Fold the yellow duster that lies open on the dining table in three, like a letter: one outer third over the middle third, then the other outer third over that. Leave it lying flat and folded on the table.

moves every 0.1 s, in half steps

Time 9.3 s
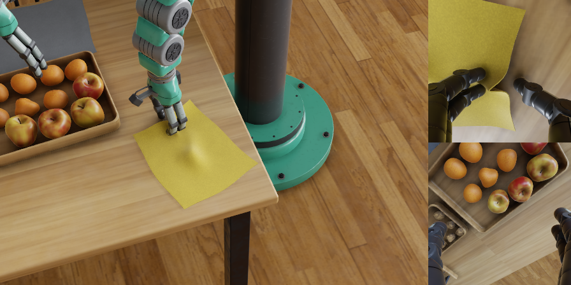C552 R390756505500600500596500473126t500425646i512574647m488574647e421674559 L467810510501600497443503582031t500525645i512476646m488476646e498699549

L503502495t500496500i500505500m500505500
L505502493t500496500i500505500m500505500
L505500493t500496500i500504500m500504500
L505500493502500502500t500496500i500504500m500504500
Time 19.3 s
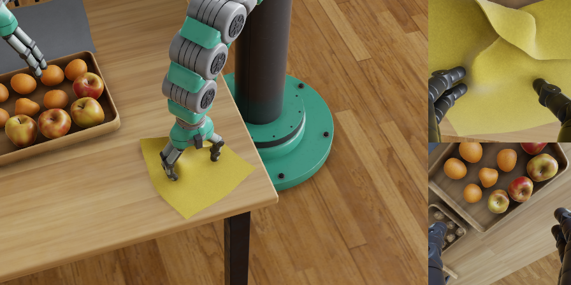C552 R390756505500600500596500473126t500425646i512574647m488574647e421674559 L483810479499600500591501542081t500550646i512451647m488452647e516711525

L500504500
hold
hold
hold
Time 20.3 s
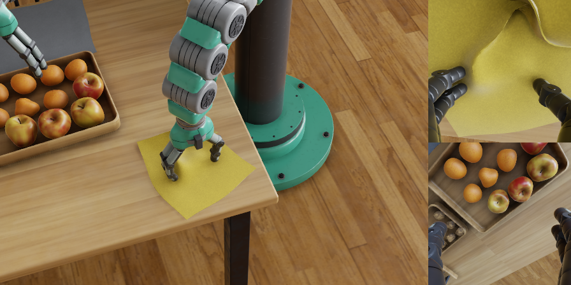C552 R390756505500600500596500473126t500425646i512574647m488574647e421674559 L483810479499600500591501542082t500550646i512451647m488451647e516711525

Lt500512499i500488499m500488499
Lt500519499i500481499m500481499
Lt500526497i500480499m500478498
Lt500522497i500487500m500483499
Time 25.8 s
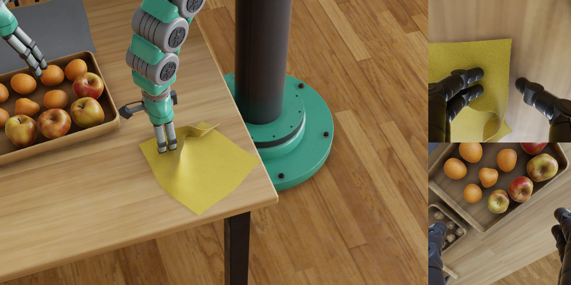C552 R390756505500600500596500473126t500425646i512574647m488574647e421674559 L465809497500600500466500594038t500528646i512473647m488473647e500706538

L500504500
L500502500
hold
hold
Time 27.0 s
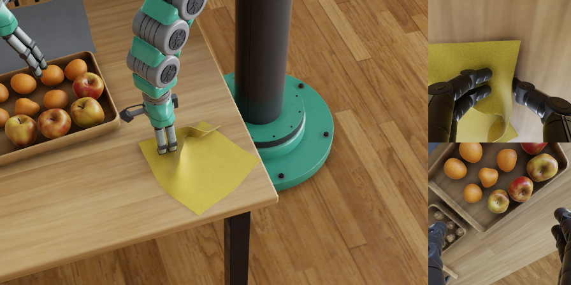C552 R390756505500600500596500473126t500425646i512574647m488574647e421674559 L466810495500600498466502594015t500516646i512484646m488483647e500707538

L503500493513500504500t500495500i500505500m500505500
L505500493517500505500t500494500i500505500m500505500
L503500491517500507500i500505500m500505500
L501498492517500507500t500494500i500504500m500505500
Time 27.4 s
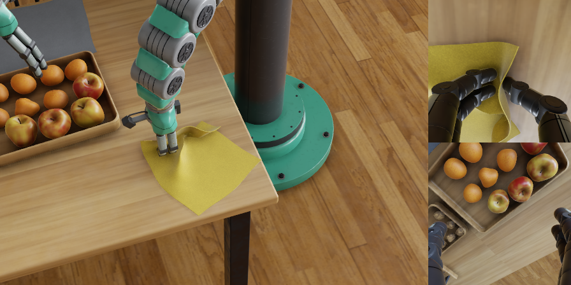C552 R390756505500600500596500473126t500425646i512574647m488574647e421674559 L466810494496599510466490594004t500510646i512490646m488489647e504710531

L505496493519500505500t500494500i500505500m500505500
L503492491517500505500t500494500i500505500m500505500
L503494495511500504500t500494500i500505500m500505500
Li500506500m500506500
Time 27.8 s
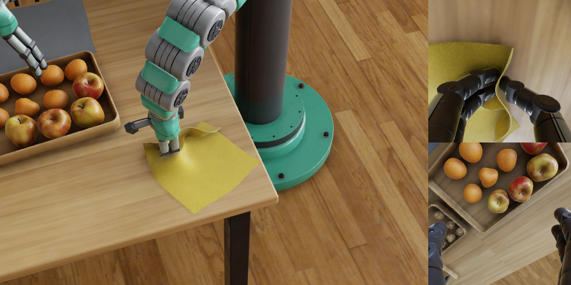C552 R390756505500600500596500473126t500425646i512574647m488574647e421674559 L467808493493598519467479592000t500506647i512493648m488492648e507714524

Lt500497498i500507499m500507499
Lt500495498i500503499m500503499
Lt500491496i500505497m500506497
Lt500488496i500506497m500507497
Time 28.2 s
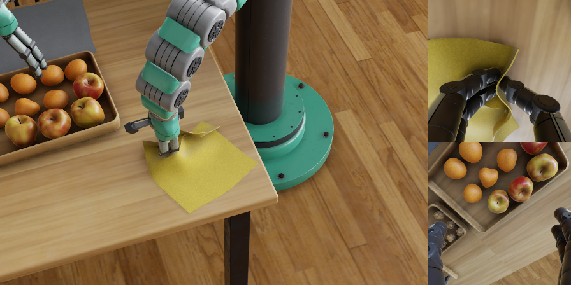C552 R390756505500600500596500473126t500425646i512574647m488574647e421674559 L467808493493598520467479592000t500506647i512494648m488493648e507714524

Lm500507497
hold
Lt500490495
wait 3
L500498498501498508500
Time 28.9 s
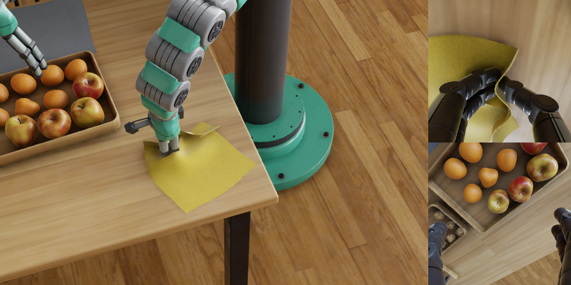C552 R390756505500600500596500473126t500425646i512574647m488574647e421674559 L467808493493598520467479592000t500505647i512494647m488493648e507714524

L502496498505494517500
L503494495508490523500
L503492493510488527500
L502488490513486528500
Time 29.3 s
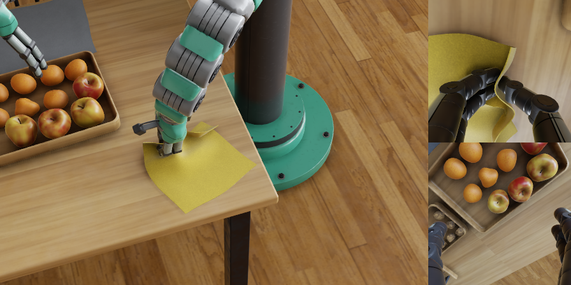C552 R390756505500600500596500473126t500425646i512574647m488574647e421674559 L467808492477594524465469589000t500505647i512494647m488493648e515712521

L500488490515486528500
L502490488518486525500
L502488486522484523500
L503488483525484520500
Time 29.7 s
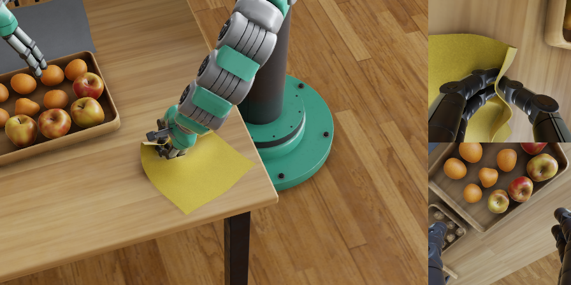C552 R390756505500600500596500473126t500425646i512574647m488574647e421674559 L466805490459586530463454581000t500505647i512494647m488493648e525715515

L503490483527484518500
L505494483527486518500
L506498487529488520500
L507498481529486518500
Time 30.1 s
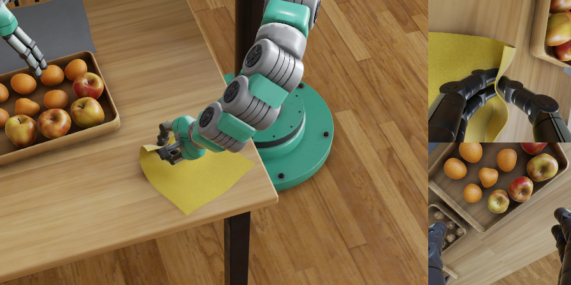C552 R390756505500600500596500473126t500425646i512574647m488574647e421674559 L467802486442570542463432564000t500505647i512494647m488493648e533727508

L509502478528486512500
L512504476523486503500
L514518475519484493500
L515518477513488492500
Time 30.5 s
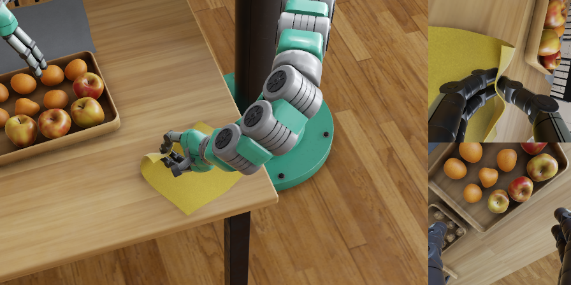C552 R390756505500600500596500473126t500425646i512574647m488574647e421674559 L469803481436562546459422547000t500505647i512494648m488493648e539741504

L516522483507492495500e522538484
L513516490504496499500e520520487
L509512494502498500500e517512491
hold
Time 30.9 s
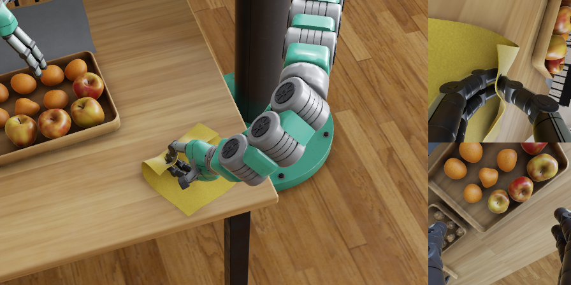C552 R389756505500600500596500473126t500425646i512574647m488574647e421674559 L472807479436561546455421542000t500505647i512494648m488493648e542747501

hold
hold
hold
hold
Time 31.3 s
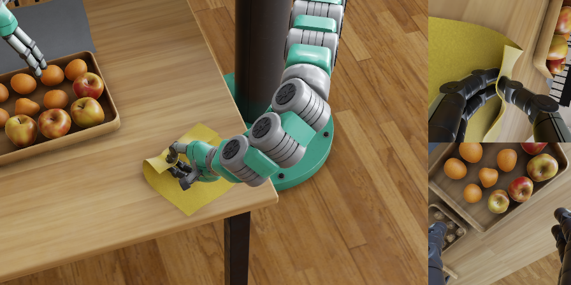C552 R389756505500600500596500473126t500425646i512574647m488574647e421674559 L472807479436562546455421542000t500505647i512494648m488493648e543747501

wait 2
Lt500493496i500505497m500506497
L502498498t500502498i500497499m500499498
L502496498t500512499i500490499m500491499
L504496497t500515499i500487499m500488499
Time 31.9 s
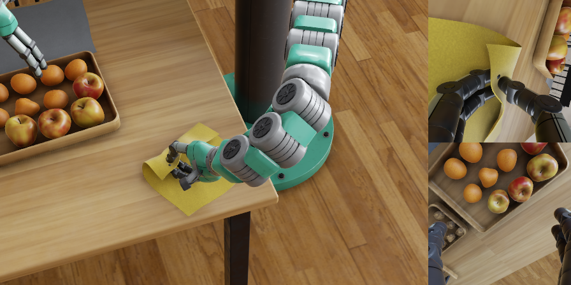C552 R390756505500600500596500473126t500425646i512574647m488574647e421674559 L472807478436562546455421542000t500508645i512491646m488491647e543747501

L509494494495500495500t500513500i500489500m500489500
L514492488490500485500m500494500
L518486483482500473500
L521482480472504462500i500499500
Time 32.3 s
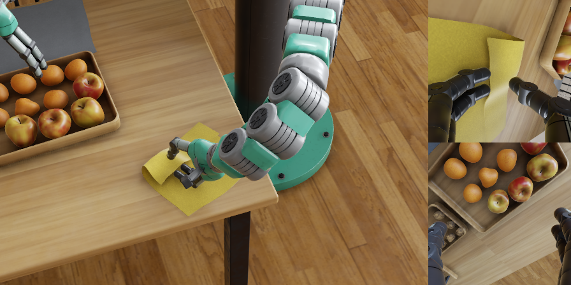C552 R390756505500600500596500473126t500425646i512574647m488574647e421674559 L475805476443571541447430548022t500520645i512481646m488481647e541738502

L515472490457520458500
L506460501445540462500
L498464514442564467500
L492472526445582470500
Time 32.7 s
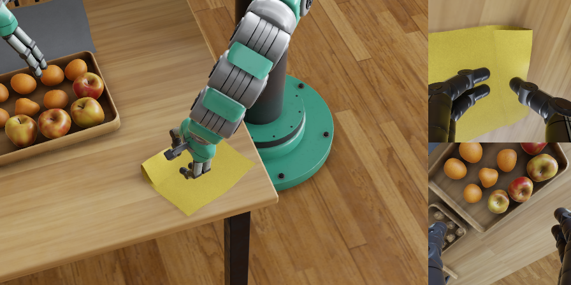C552 R390756505500600500596500473126t500425646i512574647m488574647e421674559 L478799475473594521451467581023t500521645i512481646m488481647e527715512

L491486536454594475500
L494496537462600478500
L498504539473604482500
L499510533484602488500
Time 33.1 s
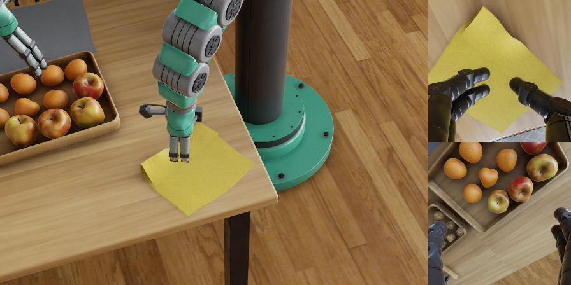C552 R389756505500600500596500473126t500425646i512574647m488574647e421674559 L477798482497600502518498598023t500521645i512481646m488481647e515704527

L502512524493590495500
L500508514498572498500
L499504506500540500500
L498502502500514500500
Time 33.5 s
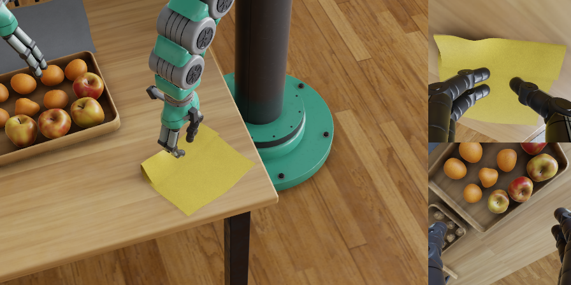C552 R390756505500600500596500473126t500425646i512574647m488574647e421674559 L478800486500600500564500577023t500521645i512481646m488481647e514704531

hold
hold
L483500497t500503500i500497500m500497500
L465504495t500508500i500491500m500491500
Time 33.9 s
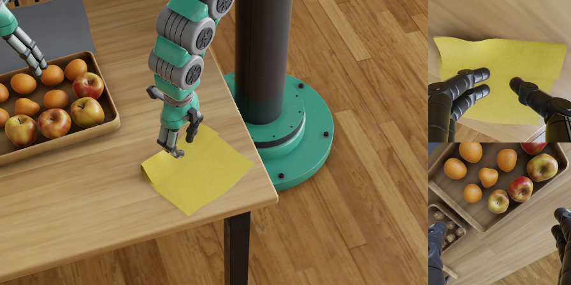C552 R390756505500600500596500473126t500425646i512574647m488574647e421674559 L476800485500600500565500576024t500521645i512480646m488480647e513705531

L457510495t500514500i500486500m500486500
L457514495t500517500i500483500m500483500
L465520493t500518500i500482500m500482500
L477524497t500515500i500484500m500484500
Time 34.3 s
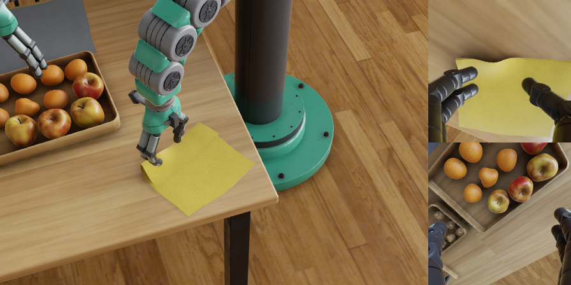C552 R390756505500600500596500473126t500425646i512574647m488574647e421674559 L468802484501600500565500576059t500539646i512463647m488463647e509713528

L492528499
L498526500498500502500
L500522500
L500518500
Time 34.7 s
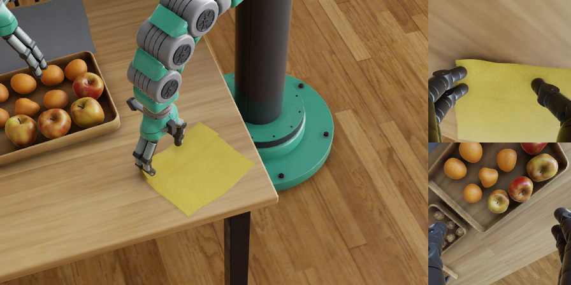C552 R390756505500600500596500473126t500425646i512574647m488574647e421674559 L466808484500600499565501576078t500548646i512453647m488453647e508717528

L500514500
hold
L500502498
hold
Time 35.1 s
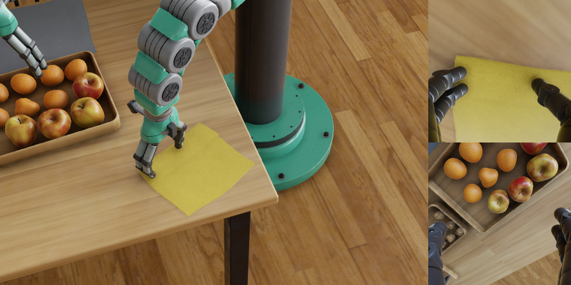C552 R390756505500600500596500473126t500425646i512574647m488574647e421674559 L466810484499600499565501576078t500548646i512452647m488453647e508718528

hold
L500498500
L502488500m500499500
L504476499502500498500
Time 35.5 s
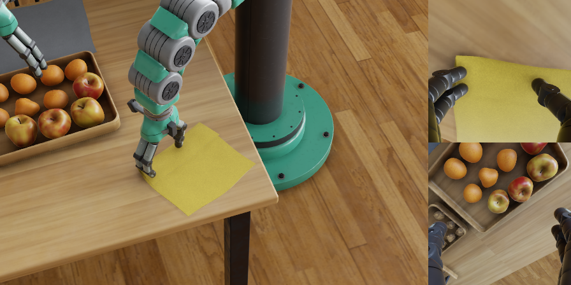C552 R390756505500600500596500473126t500425646i512574647m488574647e421674559 L467808484500600499565501576079t500548646i512452647m488453647e508717528

L516464499
L526462500
L534468499
L532478499
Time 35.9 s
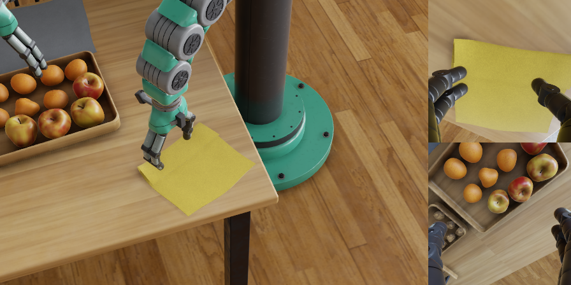C552 R390756505500600500596500473126t500425646i512574647m488574647e421674559 L472801484500600499565501576079t500548646i512452647m488452647e511710529

L520488501
hold
hold
hold
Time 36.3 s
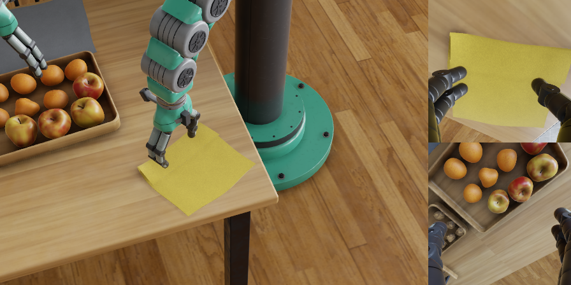C552 R390756505500600500596500473126t500425646i512574647m488574647e421674559 L474800484500600500565500576079t500548646i512452647m488452647e512708529

L523500490500502500500t500495500i500506500m500506500
L547498478500504500500t500489500i500511500m500511500e534496487
L570496469500506500500t500497500i500502500m500502500
L580498465500510500500t500490499i500508500m500508500
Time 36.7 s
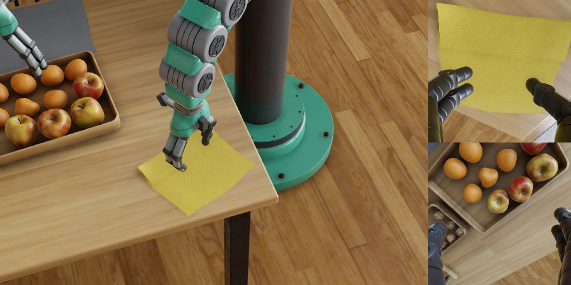C552 R389756505500600500596500473126t500425646i512574647m488574647e421674559 L485800479500600499568500574066t500542646i512459647m488459647e518706527

L578498466502508500500t500498500i500504500m500504500
L568496469502506500500t500496500i500505500m500505500
L551496476500506500500t500494500i500504500m500504500
L536498484t500486498i500510499m500510499
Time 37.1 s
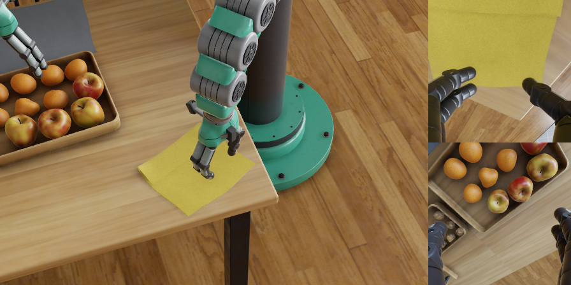C552 R390756505500600500596500473126t500425646i512574647m488574647e421674559 L498799473500600500571500570053t500535645i512464647m488464647e528704523

L519500491t500501500i500501500m500501500
Lt500505500i500498500
Lt500507501
hold
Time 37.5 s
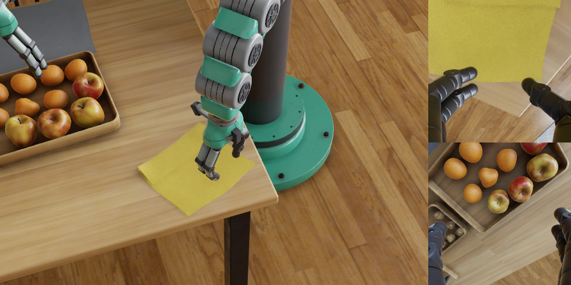C552 R390756505500600500596500473126t500425646i512574647m488574647e421674559 L500799472500600500571500570054t500536645i512465646m488465647e529704523

L500502500
L500516500
L502532500498502502500
L502544500
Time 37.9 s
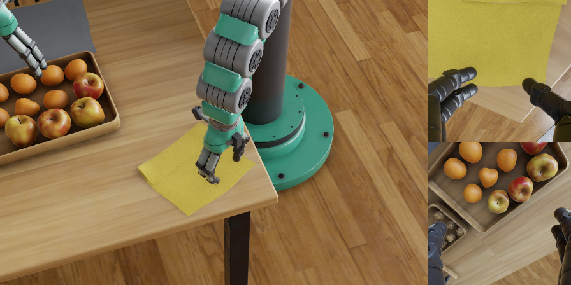C552 R390756505500600500596500473126t500425646i512574647m488574647e421674559 L500804472499600499572501570055t500537646i512464646m488465647e529706522

L502546500498500500500
L500536502
L500520500
hold
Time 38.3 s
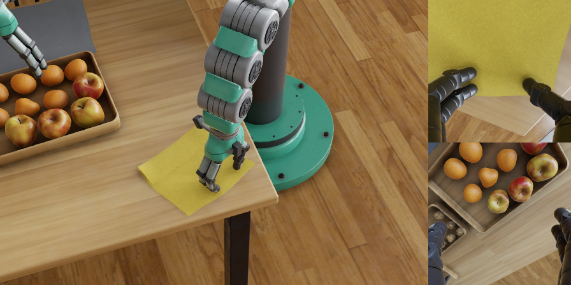C552 R390756505500600500596500473126t500425646i512574647m488574647e421674559 L500810472499600499572501570055t500537646i512464646m488465647e529710521

hold
Lt500497500i500503500m500503500
Lt500491500i500508500m500508500
Lt500488500i500512500m500512500
Lt500497500i500502500m500502500
Lt500493498i500505499m500505499
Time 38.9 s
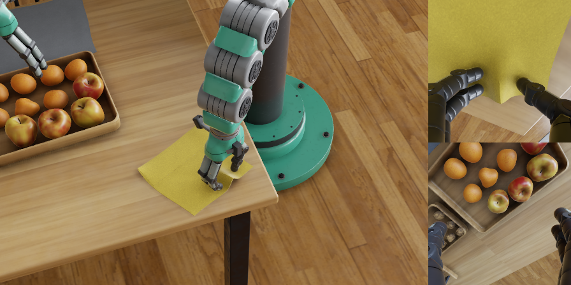C552 R390756505500600500596500473126t500425646i512574647m488574647e421674559 L500810472499600499572501570039t500529646i512473647m488473647e529710521

Lt500492498i500505499m500506499
hold
hold
Lt500497500i500504500m500504500
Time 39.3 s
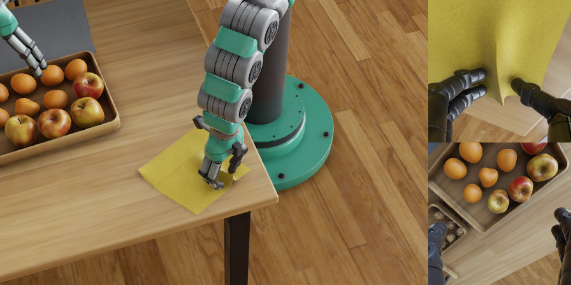C552 R390756505500600500596500473126t500425646i512574647m488574647e421674559 L500810472499600499572501570027t500522644i512477646m488478646e529710521

Lt500497500i500504500m500504500
Lt500497500
hold
hold
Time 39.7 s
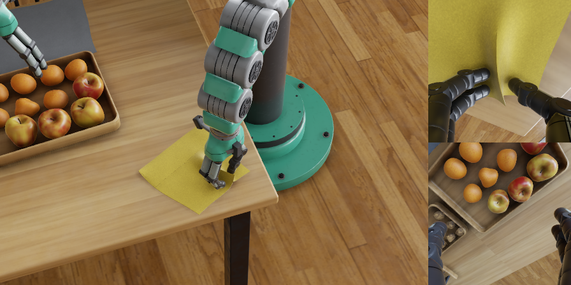C552 R390756505500600500596500473126t500425646i512574647m488574647e421674559 L500810472499600499572501570021t500519644i512481646m488481646e529710521

Lt500501501
hold
hold
hold
L500488500t500502501i500499501m500500501
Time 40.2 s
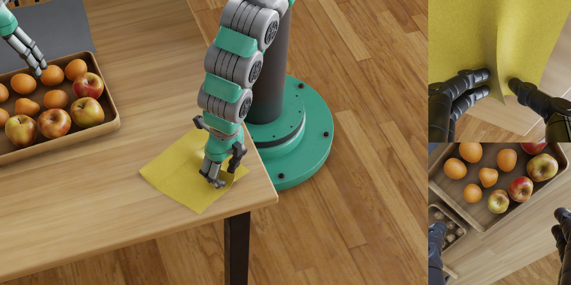C552 R390756505500600500596500473126t500425646i512574647m488574647e421674559 L500810472499600499572501570021t500519644i512481646m488481646e529710521

L500474500502504498500t500503501i500498501m500498501
L500468498502520498500t500506501i500495501m500495501
L503470495502542500500t500507500i500494500m500493500
L505478495500570500500t500506500i500494500
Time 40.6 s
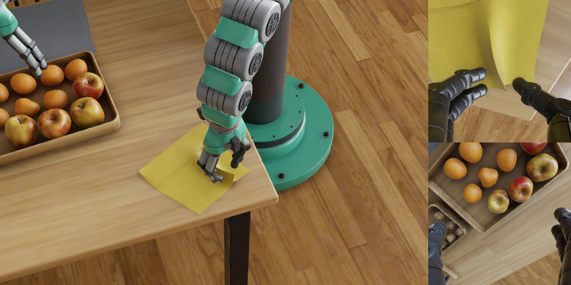C552 R390756505500600500596500473126t500425646i512574647m488574647e421674559 L500804472500600500581500558030t500524645i512477647m488477647e530708522

L505488493500592500500
L507496493502604500500m500498500e535532488
L507500493502608500500e541544488
L505508495500606502500
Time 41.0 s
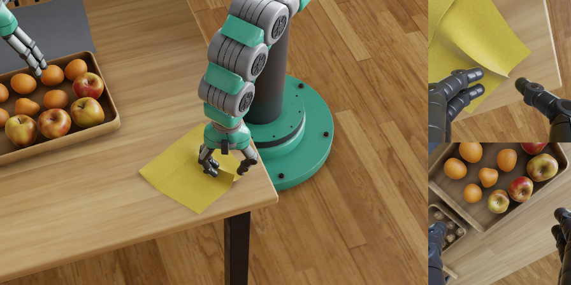C552 R390756505500600500596500473126t500425646i512574647m488574647e421674559 L501802471501600500599499488037t500528645i512473647m488474647e536713520

L506510497500600502500
L503514495500584502500
L504518497502564500500
L500518500500536500500
